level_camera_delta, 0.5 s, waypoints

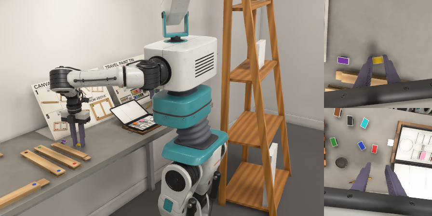R -64 639 1883, 0 100 0, -64 0 -77, 40. L -422 730 1482, 0 100 0, 95 0 -32, 29. Base. Camera 745, -1 35 93, 100 4 0

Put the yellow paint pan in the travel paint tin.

R500501500500501500500 L505480500500500500496 B500500500
